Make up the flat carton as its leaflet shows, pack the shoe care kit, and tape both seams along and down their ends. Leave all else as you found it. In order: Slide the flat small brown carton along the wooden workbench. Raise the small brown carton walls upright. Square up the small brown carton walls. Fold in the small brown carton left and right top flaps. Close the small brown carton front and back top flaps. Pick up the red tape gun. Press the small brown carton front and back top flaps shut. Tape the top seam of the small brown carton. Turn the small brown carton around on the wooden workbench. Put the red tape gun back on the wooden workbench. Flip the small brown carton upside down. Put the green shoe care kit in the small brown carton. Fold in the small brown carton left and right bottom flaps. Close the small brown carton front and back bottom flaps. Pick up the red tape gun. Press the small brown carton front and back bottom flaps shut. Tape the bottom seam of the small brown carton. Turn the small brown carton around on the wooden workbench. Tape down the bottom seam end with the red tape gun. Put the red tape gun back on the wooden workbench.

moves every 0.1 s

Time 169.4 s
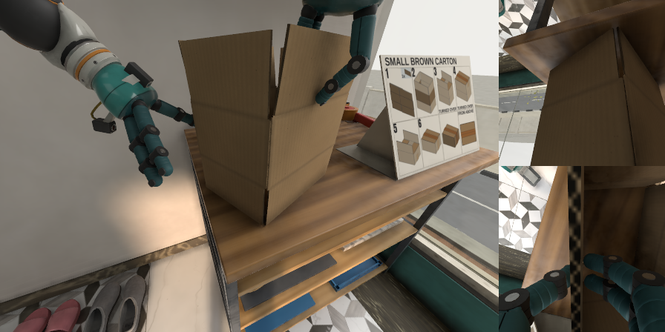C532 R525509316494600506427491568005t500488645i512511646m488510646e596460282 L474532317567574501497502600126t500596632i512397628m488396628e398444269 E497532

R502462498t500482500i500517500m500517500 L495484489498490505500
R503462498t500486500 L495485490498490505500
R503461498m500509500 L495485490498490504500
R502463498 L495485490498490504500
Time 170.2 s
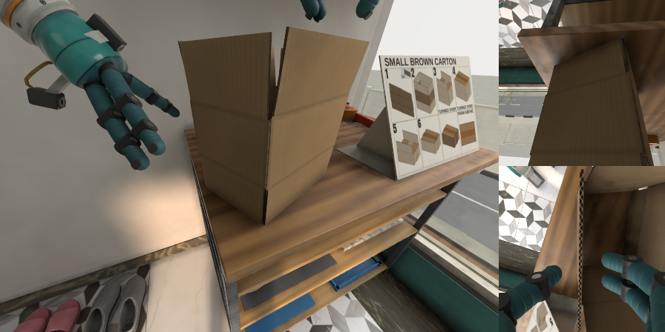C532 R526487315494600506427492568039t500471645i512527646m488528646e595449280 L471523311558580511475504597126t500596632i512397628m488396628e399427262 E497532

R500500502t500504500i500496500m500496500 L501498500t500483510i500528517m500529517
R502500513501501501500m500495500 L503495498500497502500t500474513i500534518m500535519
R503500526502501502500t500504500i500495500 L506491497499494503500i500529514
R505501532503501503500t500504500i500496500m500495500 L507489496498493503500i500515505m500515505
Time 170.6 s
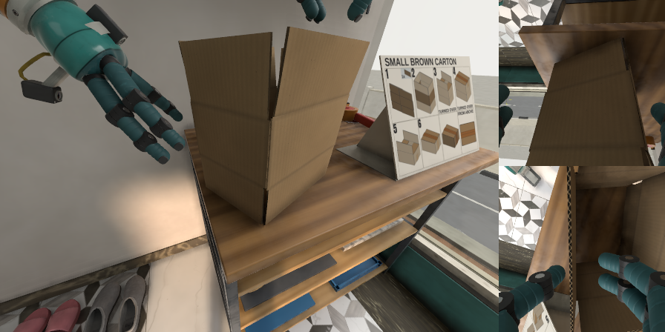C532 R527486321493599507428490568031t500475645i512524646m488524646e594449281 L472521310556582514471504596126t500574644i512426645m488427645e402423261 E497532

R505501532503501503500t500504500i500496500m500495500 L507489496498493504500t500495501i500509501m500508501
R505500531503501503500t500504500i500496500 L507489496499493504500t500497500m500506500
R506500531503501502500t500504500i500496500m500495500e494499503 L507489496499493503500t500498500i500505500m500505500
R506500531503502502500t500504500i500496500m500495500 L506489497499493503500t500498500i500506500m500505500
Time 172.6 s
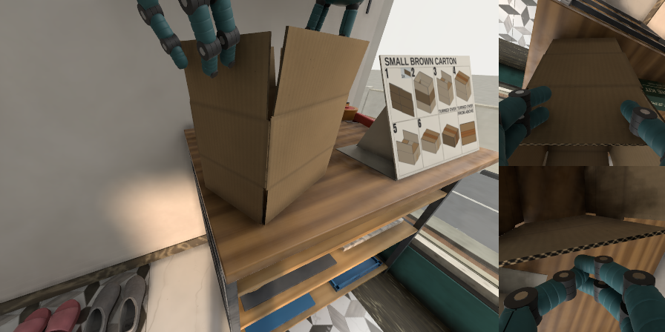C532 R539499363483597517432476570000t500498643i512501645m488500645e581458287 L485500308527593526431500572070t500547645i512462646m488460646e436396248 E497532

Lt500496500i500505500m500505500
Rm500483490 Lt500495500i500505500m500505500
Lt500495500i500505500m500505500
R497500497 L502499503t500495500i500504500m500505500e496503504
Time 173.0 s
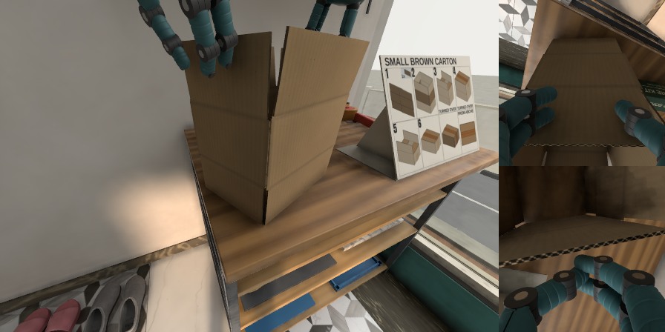C532 R539499363483597517432476570000t500498643i512501644m488500645e582458287 L485500308527593526430500572057t500541645i512469646m488466646e437396248 E497532

R492499493 L507499507t500495500i500504500m500505500
R490498491 L510498509t500495500i500504500m500505500e499506508
R491501492 L510499509t500495500i500504500m500505500
R491499492 L510498511t500495500i500504500m500505500e499507509
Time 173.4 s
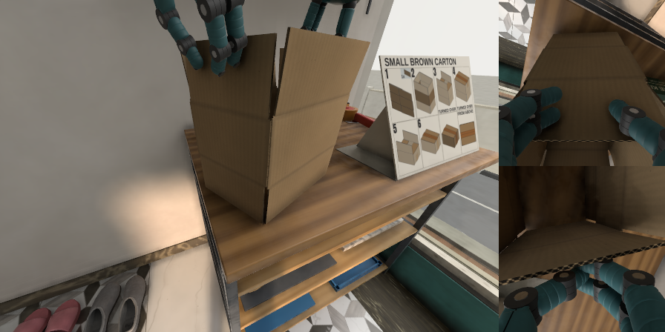C532 R536499360484597517432476570000t500498643i512501644m488500645e583458287 L488500311527593525430501572046t500535645i512473646m488472646e436398252 E497532

R489495491 L511496512t500495500i500504500m500505500
R487499489 L512500511t500495500i500504500m500505500e501509512
R486503488 L513503511t500495500i500504500m500505500
R485504488 L513505513t500495500i500504500m500505500e501512514
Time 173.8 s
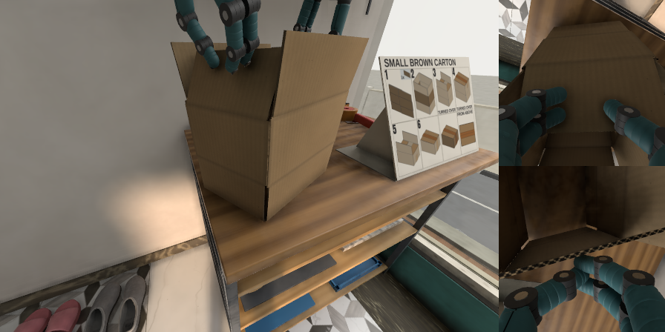C532 R532499356484597518432476570000t500498643i512501644m488500645e584458286 L493500316526593526430500572035t500530646i512478646m488477646e437402255 E497532

R486507487e505502501 L513507513t500495500i500504500m500504500
R487509488 L512509511t500495500i500504500m500504500
R489507488 L512508510t500495500i500504500m500505500
R490513489 L510513508t500495500i500504500
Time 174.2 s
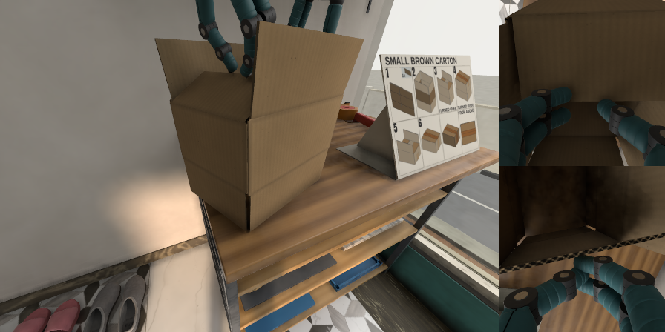C532 R527500351484597518432475570000t500498643i512500644m488500645e586458286 L498502321527593526430500572024t500523645i512483646m488482646e440406261 E497532

R491516491 L508516508t500496500i500504500m500505500
R491517492 L507515507t500495500i500503501m500505500
R493517493499500500500 L505513507t500495500m500505500
R495517495 L504513506t500495500i500500502m500505500
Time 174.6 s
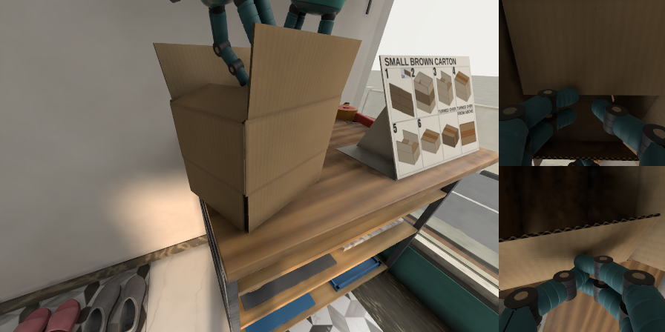C532 R523506348483597518433475570000t500499643i512501644m488500645e586461286 L501506323527593525430501572012t500518645i512489644m488488646e443409264 E497532

R496516497 L503513506t500495500i500500502m500505500
R498512499 L502511505t500495500m500505500
R499507499 Lt500495500i500500503m500505500
Lt500495500m500504500
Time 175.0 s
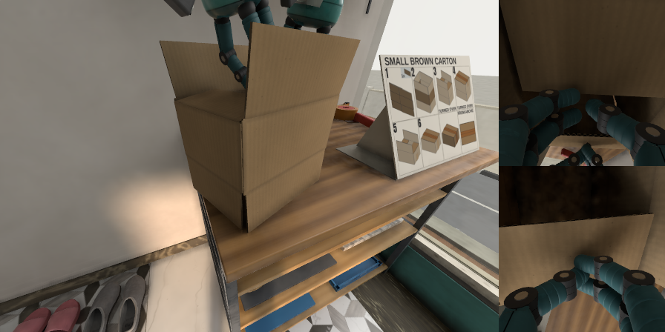C532 R522509347483597518433475570000t500499643i512501644m488500645e586463286 L502508324527593525430501572003t500512645i512490644m488494647e444411265 E497532

R500503500 Lt500495500i500500502
Lt500495500i500501502
L493506500501501500500
L485505497501502500500i500501502
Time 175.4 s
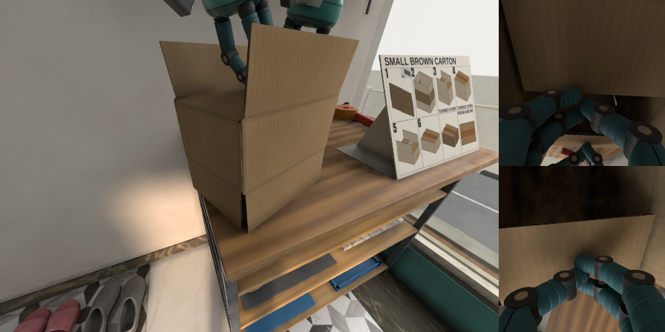C532 R522510347483597518433475570000t500499643i512501644m488500645e586463286 L502508324528592526431500572000t500506646i512491645m488495647e443410265 E497532

L478505493500503501500i500502501
L477504490i500503501
R497501499 L483503492500502500500i500503501
R491498496500502500500 L492502496t500489495i500505498m500509496
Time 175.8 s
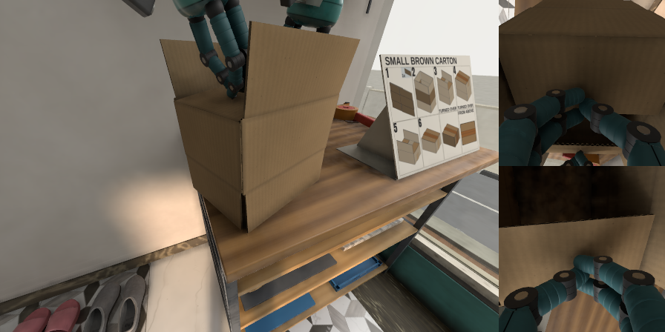C532 R522509346483597518433476570000t500499643i512500644m488500645e586463286 L494509321528592525433500574000t500506646i512495646m488495647e437408263 E497532

R486496493 Lt500480489i500511494m500515492
R485495492500502500500 Lt500478487i500514492m500517491
R489499493500502499500 L499503500t500479487m500517491
R493507495 L499505501t500480486i500515492m500518490
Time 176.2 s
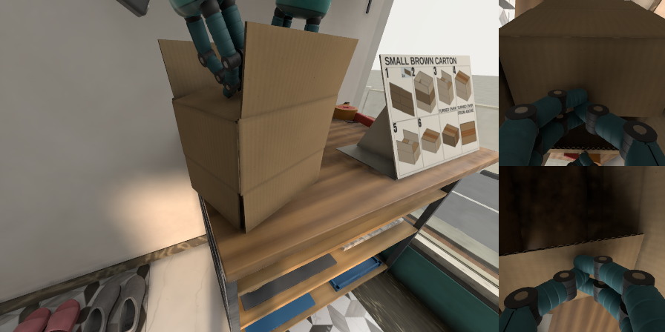C532 R516507343484597519435475572000t500499643i512500644m488500645e584462287 L493509320529592525434500575000t500501644i512497644m488498646e436408263 E497532

R497512498 L500507502t500481487i500514493
R498514499 L500508502t500480486i500515492m500518490
R499513499i500484491 L500509502t500479486i500515492m500519489
R499514499499500500500 L500510502
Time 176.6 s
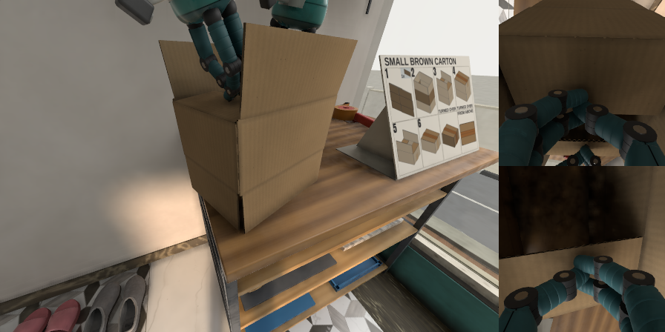C532 R515511343484597519435475572000t500499643i512500644m488500645e584464287 L494510321528593525434500575000t500500643i512498644m488498645e437410264 E497532

R500511500e501502499 L500510502
R500510500 L500510502
R501509500 L500508502
hold
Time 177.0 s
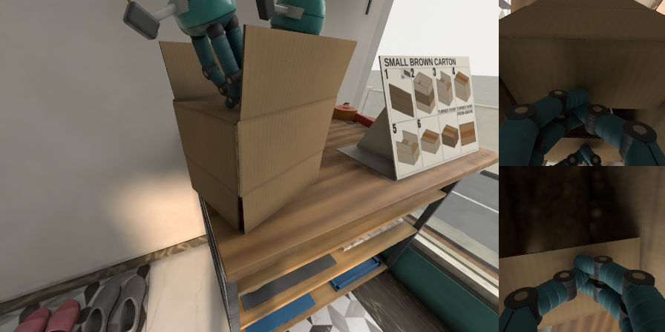C532 R515514343484597519435475572000t500499642i512500644m488499644e584464287 L494513321528593525434500575000t500500643i512498643m488499645e438411265 E497532

hold
hold
L499503500
R501505502 L500505500
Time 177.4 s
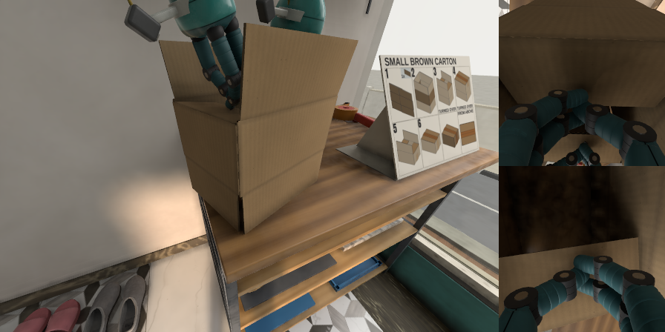C532 R515514342484597519435476572000t500499642i512500644m488499644e584465287 L494514321528592525434500575000t500500643i512498643m488499645e438411265 E497532

R502508503 L500508501
R505509505 L501510502
R506509506 L502511503
R507510506 L502511503
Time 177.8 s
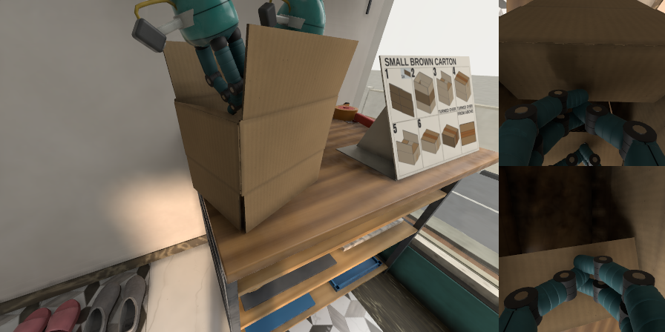C532 R516517343484597518435476572000t500499642i512500644m488499644e584466287 L495516322528592525434500575000t500500643i512498643m488499645e440413267 E497532

R507511506 L501510502
R508510507 L501510501
R508509507 L502510501
R508509507 L501510501
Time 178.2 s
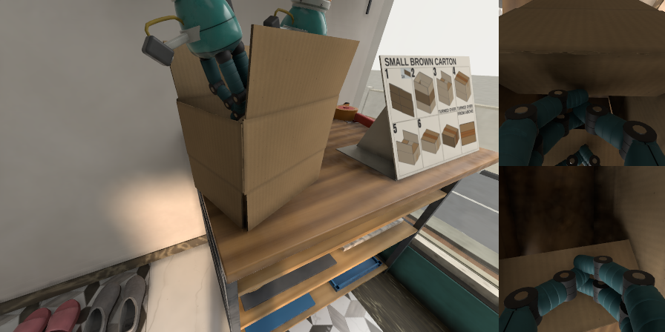C532 R518520345484597518435476572000t500499642i512500644m488499644e585468287 L496519323529592525434500575000t500500643i512498643m488499645e441415268 E497532

R507508507 L500508501
R505505505 L500506501
R504503503
hold
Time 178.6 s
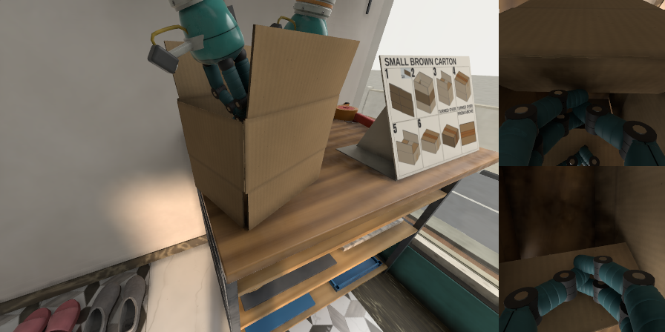C532 R519521347484597518435476572000t500499642i512500644m488499644e585468287 L496521323529592525434500575000t500500643i512498643m488499645e442416269 E497532

hold
R498497499t500519487m500485491 L496503496
R494492496t500504497i500500499m500500499 L493504494
R491490494t500476505i500523505m500531505 L491503493499499501500
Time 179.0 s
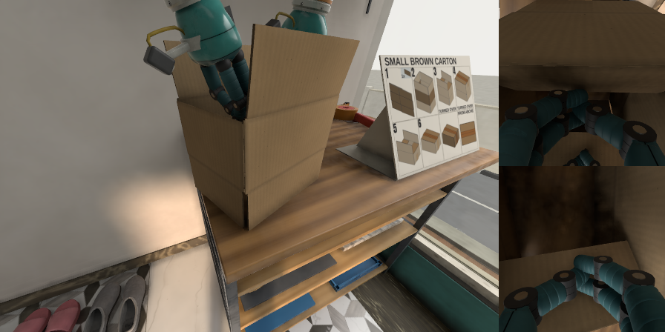C532 R518520345484597518435476572000t500498643i512501645m488500645e584468287 L495521322529592525434500575000t500500643i512498644m488499645e441415269 E497532

R491489493t500454504i500548503m500547503 L491502493i500515492
R495481496500499500500t500450502i500543502m500545502 L494502495
R498474499t500465499i500529499m500533498
R498473499t500480497i500516498
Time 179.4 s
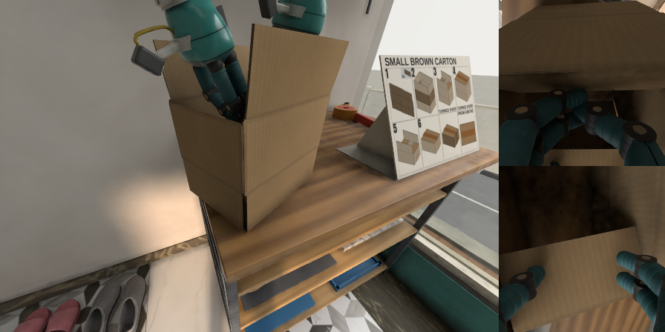C532 R516511344484597518435476572079t500450646i512545648m488547648e583464287 L493521321528593525433500574000t500500643i512498644m488499645e441414268 E497532

R496476496t500492499m500508499
R495478495t500499500
R494478495500501500500t500502500e496485500
R494478495
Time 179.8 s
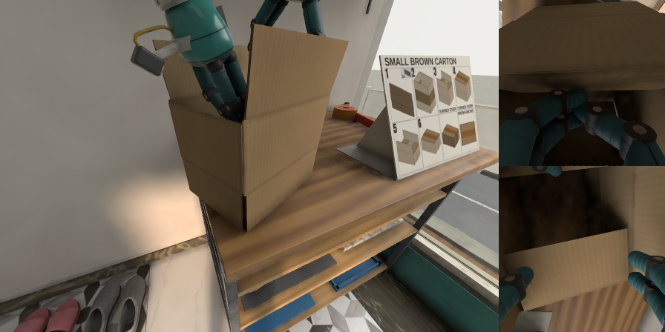C532 R514501342484597518435476572093t500443645i512553647m488554647e582458287 L493521321528593525433500574000t500500643i512498644m488499645e441414268 E497532

R494477495t500501500 L499501500
R494478491
R495477487
R496478485
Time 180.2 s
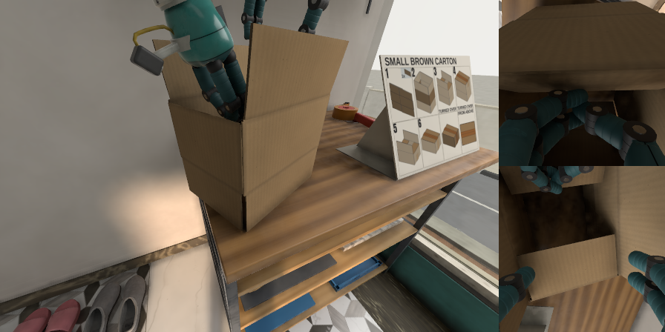C532 R511491338484597519435475572093t500444645i512553647m488554647e581453287 L493521321528593525433500574000t500500643i512498644m488499645e441414268 E497532

R496479486
R495479486
R495481487
R496489492
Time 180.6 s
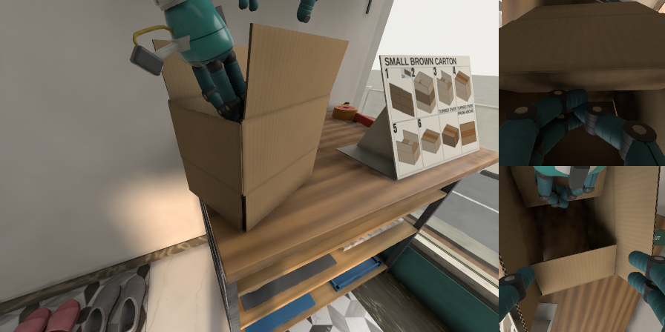C532 R509482332484597519435475572093t500444645i512553647m488554647e581448286 L493521321528593525433500574000t500500643i512498644m488499645e441414268 E497532

R498497497
hold
hold
R500500501i500501500
Rt500493499i500509499m500508499
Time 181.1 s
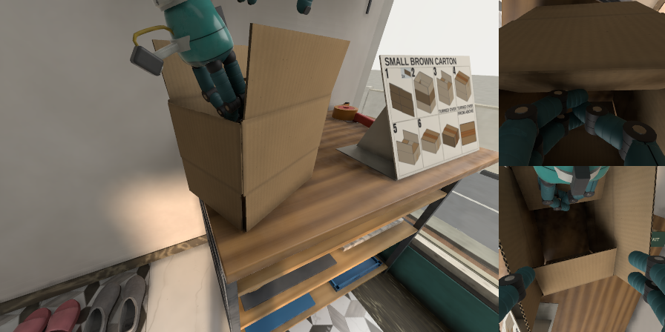C532 R509481331484597518435476572093t500444645i512554647m488554647e580448286 L493521321528593525433500574000t500500643i512498644m488499645e441414268 E497532

Rt500480496i500525495m500524495
Rt500463487i500537488m500538487
Rt500462482i500535485m500537484
Rt500475486i500525487m500524487
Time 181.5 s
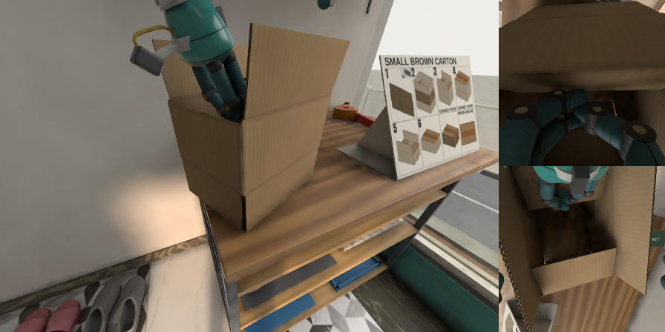C532 R509481331484597518435476572126t500410635i512589638m488590637e580448286 L493521321528593525433500574000t500500643i512498644m488499645e441414268 E497532

Rt500488492i500514491m500512492
Rt500493494m500505496
Rt500496495
hold
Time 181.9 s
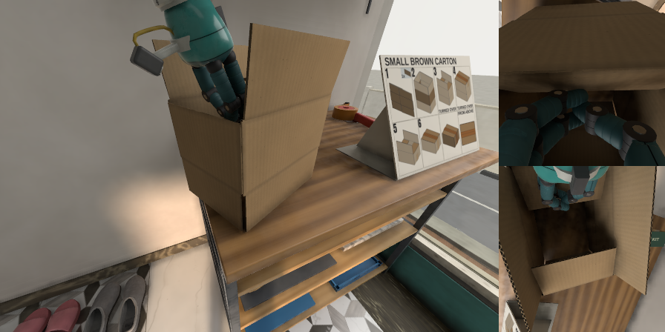C532 R509481331484597518435476572126t500399627i512602629m488602629e580448286 L493521321528593525433500574000t500500643i512498644m488499645e441414268 E497532

R499509501500498500500
R498522503500496500500
R497530504500496500500
R497530504e501513502
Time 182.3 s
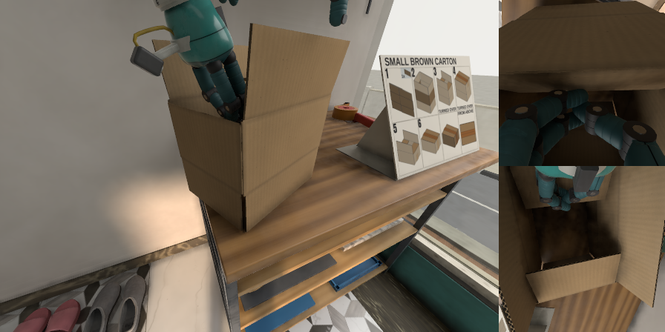C532 R508489332483597518432476570126t500398626i512603629m488602629e581452287 L493522321528593525433500574000t500500643i512498644m488499645e441414268 E497532

R496523506499499499500
R493512508498500498500
R491506509496500496500
R490506509495500494500
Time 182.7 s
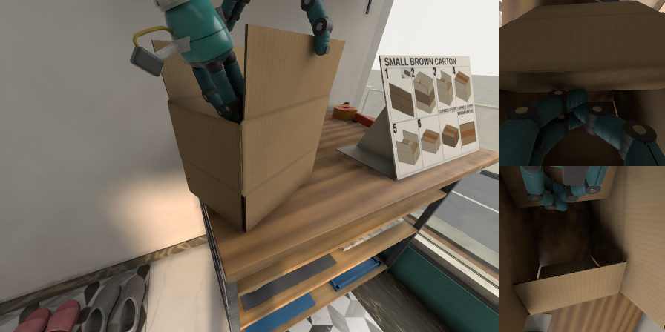C532 R505496335486598514431480570126t500398625i512603629m488602629e575454288 L493522321527593525433500574000t500500643i512498644m488499645e441414268 E497532

R492507507494500494500
R495507505494500494500
R498508502494500493500
R500509500494500493500
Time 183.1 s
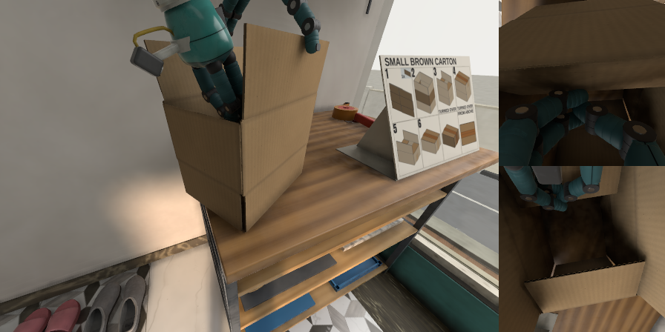C532 R503498337495600505430493571126t500398625i512605626m488602629e564454289 L493522321527593525433500574000t500500643i512498644m488499645e441414268 E497532

R503510497495501495500i500497503
R507510493i500495504
R507507494i500493506
R505506496497500497500i500491508
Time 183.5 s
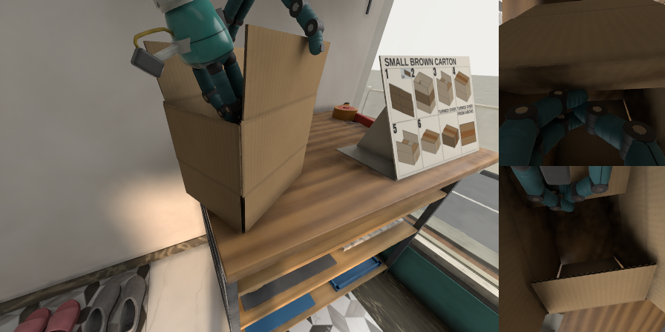C532 R505500335497600503430496571126t500398625i512608623m488603628e565455290 L493522321528593525433500574000t500500643i512498644m488499645e441414268 E497532

Ri500489508
Ri500488509
Ri500487509
Ri500487509
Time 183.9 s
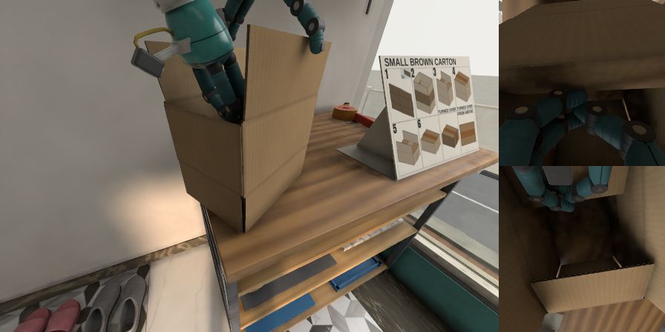C532 R505499336496600503430495572126t500398625i512606626m488603628e565454290 L493522321528593525433500574000t500500643i512498644m488499645e441414268 E497532

Ri500487508
Ri500487508
hold
hold
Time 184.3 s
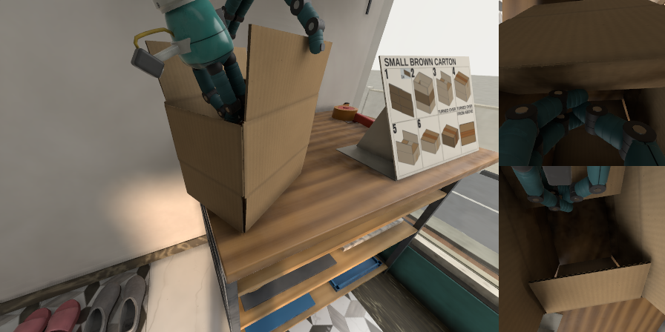C532 R505499336496600504431494572126t500398626i512603628m488603628e566454290 L493522321528593525433500574000t500500643i512498644m488499645e441414268 E497532

Ri500488507
hold
Ri500487507
hold
Ri500488507
Ri500488507
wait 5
Ri500489507
hold
hold
Lm500518490
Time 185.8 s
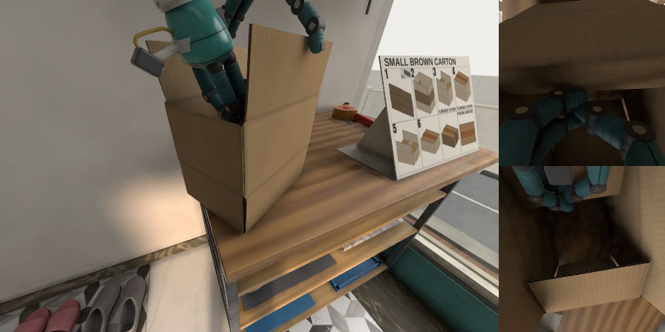C532 R505499336495600504431494572126t500398626i512603628m488602628e566454290 L493522321528593525433500574000t500500643i512498644m488499645e441414268 E497532

R502508498496500495500 L500501500499500499500
R502501499500500499500 L499501501497500496500
R501494499504502503500 L499501501495500494500
R500491497506507505500 L499500501495500493500
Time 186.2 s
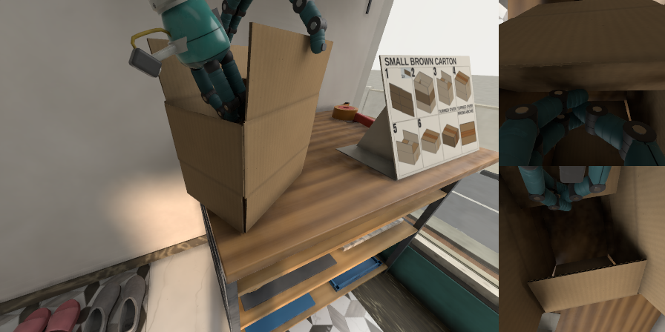C532 R505497335492599509432488572126t500398626i512595633m488602628e570454289 L493522321532592521433506574000t500500643i512498644m488499645e435417269 E497532

R498490494508510506500i500501500 L499500501495500493500t500480487i500514493
R497494492506512506500i500508495e516495496 L499501501494500492500
R497498492504514504500i500509494 L499502501494500492500m500517490
R497501493501515501500 L498502501494500492500t500481487
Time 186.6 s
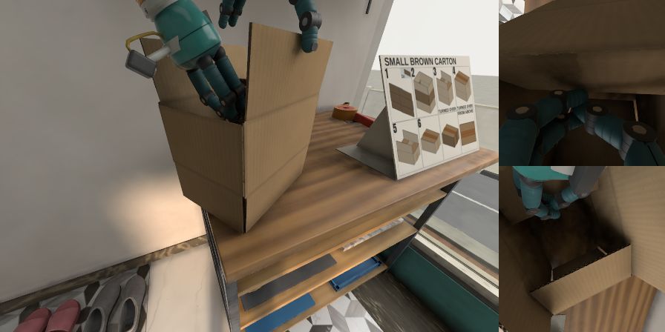C532 R504494333487597521447476581126t500398626i512599631m488602628e577452288 L492521321542590514434519573000t500500643i512498644m488499645e424424272 E497532

R496502494500514500500 L498502501495500493500
R494502499501508500500i500502499 L499502501497500496500
R492501504501503501500
R492501506
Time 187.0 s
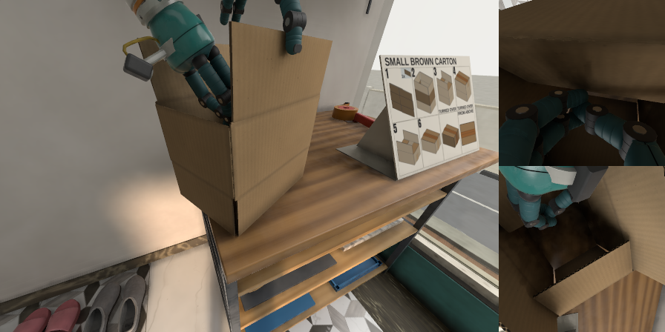C532 R501494332489597523458474587126t500398625i512603628m488602628e574452288 L492521321548587510436527572000t500500643i512498644m488499645e419428273 E497532

R492501507
R491502507
R491501507
R492501506
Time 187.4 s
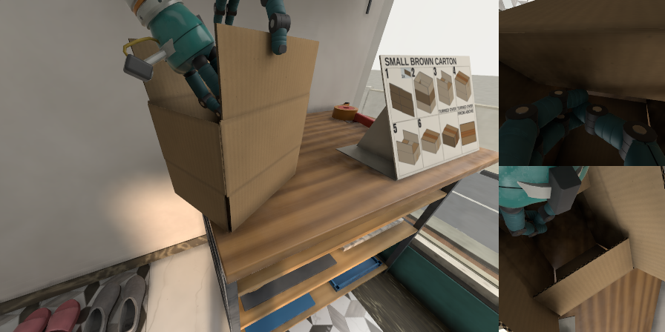C532 R498494335489597523459475587126t500398625i512603629m488602628e570452289 L492521321548587510436527572000t500500643i512498644m488499645e419429273 E497532

R493501506
hold
hold
hold
hold
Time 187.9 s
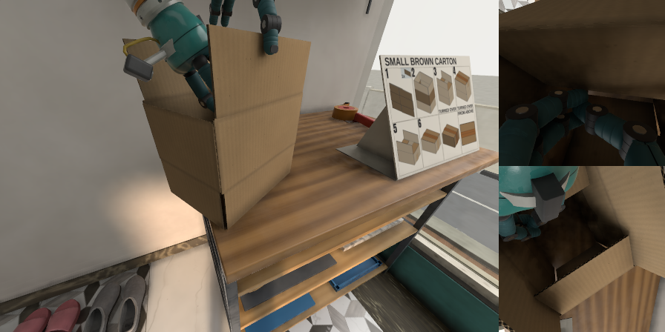C532 R496494336489597523459474587126t500398625i512603629m488602628e567452289 L492522321548587510436527572000t500500643i512498644m488499645e419429273 E497532

hold
R500502501 L500502500
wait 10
Rt500500501
hold
hold
hold
Rt500502501
hold
hold
hold
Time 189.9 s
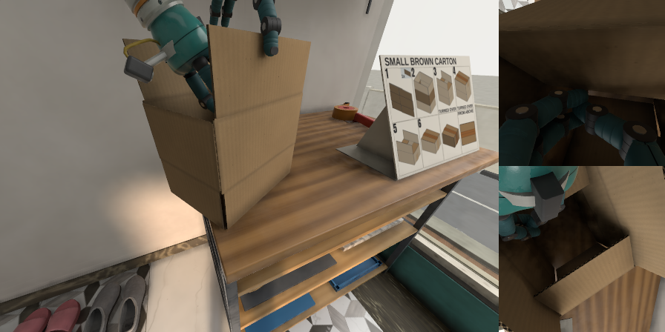C532 R496495336489597523459474587126t500398625i512603629m488602628e567452289 L492522321548587510436527572000t500500643i512498644m488499645e419429273 E497532

hold
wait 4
R500499503500493500500
R500498505501487500500
R500499506500484500500 L500501500
